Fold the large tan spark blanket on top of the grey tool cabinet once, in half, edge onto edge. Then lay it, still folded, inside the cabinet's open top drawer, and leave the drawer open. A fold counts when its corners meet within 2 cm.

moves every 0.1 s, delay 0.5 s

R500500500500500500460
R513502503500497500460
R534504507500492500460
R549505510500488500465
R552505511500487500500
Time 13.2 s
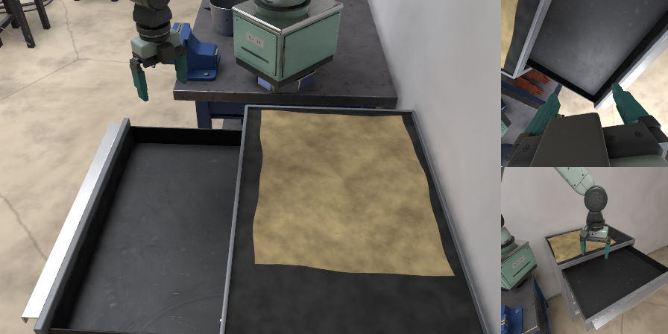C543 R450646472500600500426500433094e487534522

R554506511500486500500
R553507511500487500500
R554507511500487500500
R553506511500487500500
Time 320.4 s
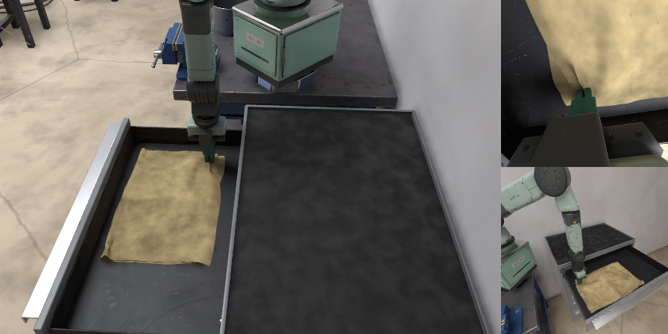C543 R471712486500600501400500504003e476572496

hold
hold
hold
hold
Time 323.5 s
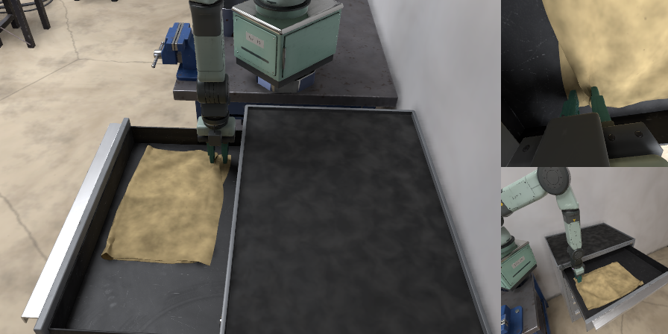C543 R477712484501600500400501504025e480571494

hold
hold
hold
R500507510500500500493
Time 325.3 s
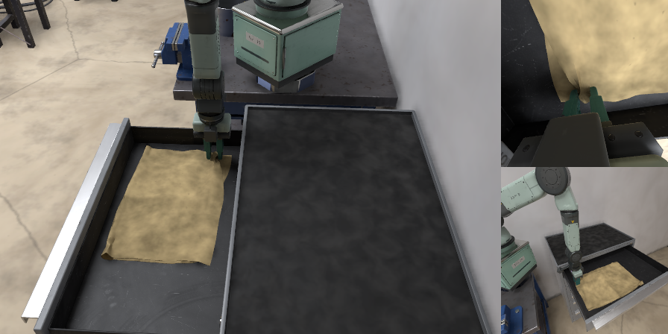C543 R474712489501600500400501504019e478572495

hold
hold
hold
R502502501500497500525
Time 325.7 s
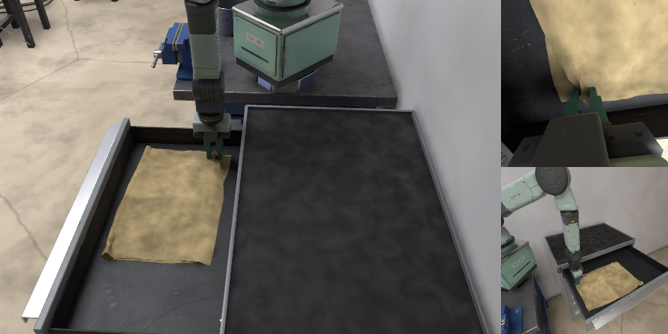C543 R474712489501600500400501504020e478572495

R505502502500494500500
R506503502500492500500
R506503502500491500500
R505503502500491500500
R506502502500492499500
R505502502500495499500
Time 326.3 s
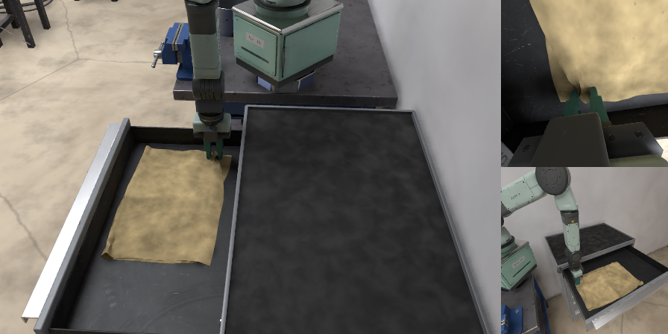C543 R474712489500600500400500503021e479572495

R504502502
R502498501
R500493500
R496485495500505500500
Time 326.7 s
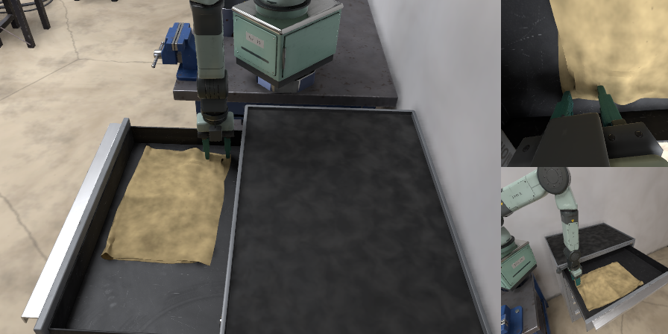C543 R476712489500600500400500492045e482572493

R492478489500509500500
R489476485500512500500
R488477485501512500500
R493486490
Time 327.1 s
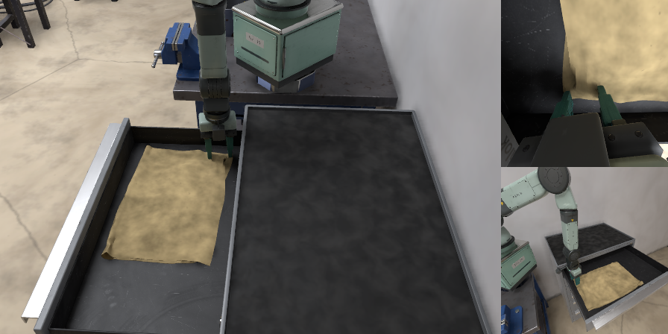C543 R478712490500600500401500487046e482571493

R497494496500503500500
hold
hold
R496500480499504500522e495505500
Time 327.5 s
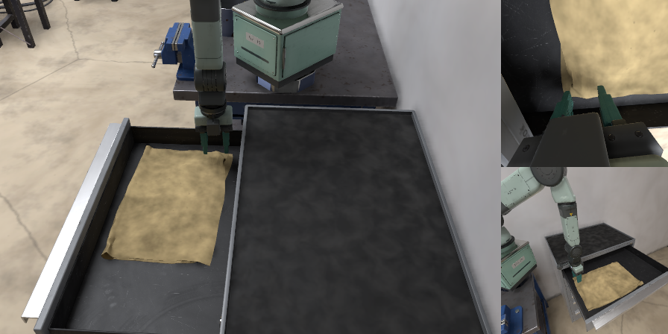C543 R476705487500600500400500495046e480564498

R492500460499509500500e493510498
R490500450499511500500e495514495
R491500450499511500500e498516492
R491500449499511501500e501518490
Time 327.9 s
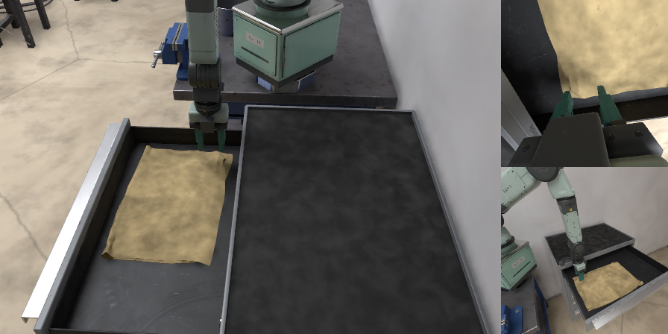C543 R473700484500600500400500505046e479562500

R490500448499512501500e502520488
R490500449499512500500
R489500450498512500500
R490500449498511501500
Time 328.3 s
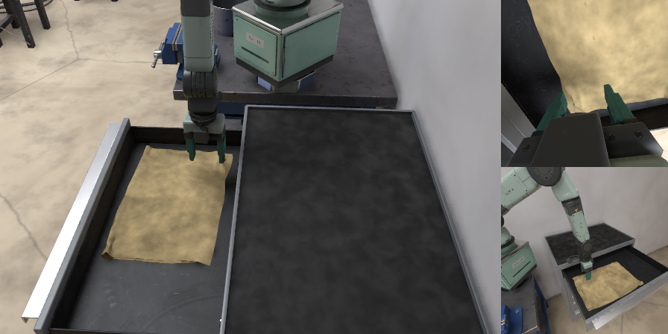C543 R470700471500600499401500515068e477565499

R491500451499511501500
R491502452499511501500
R492506455498510500500
R493510461
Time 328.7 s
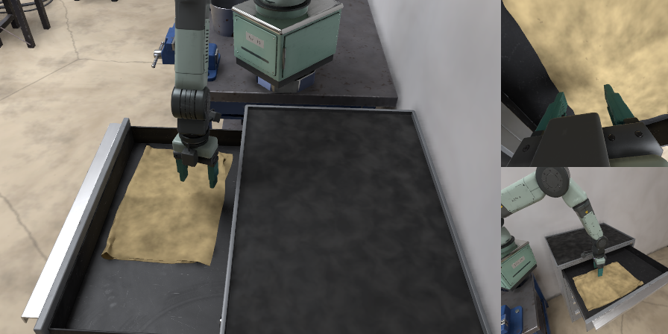C543 R467700450499600499405500531068e477573495

R493513468499502500500
R493515474
R494517476
R496513484
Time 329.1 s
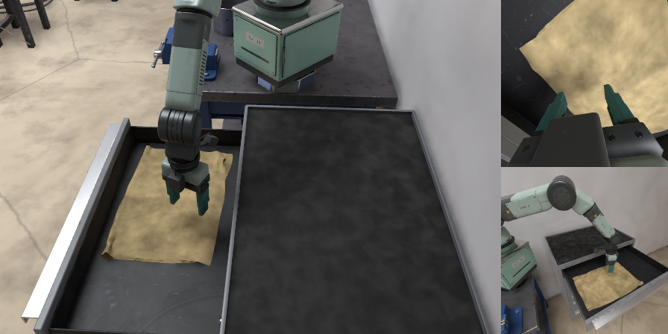C543 R463700429498600498411500546068e480586489

R498506492
hold
hold
hold
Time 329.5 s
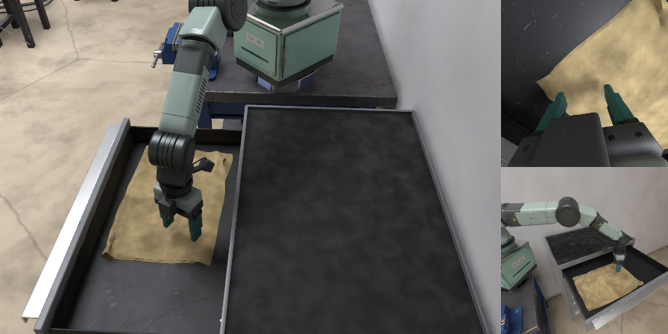C543 R461705416499600497414500551068e483606485

R500504500
R500508500
R500510501
R500507500
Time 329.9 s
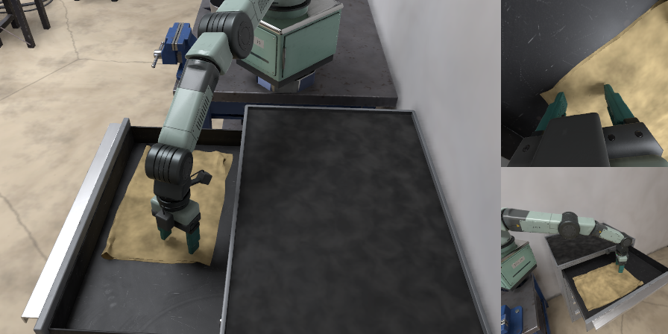C543 R460709411499600496414501551068e486619485

R500504500
hold
hold
hold
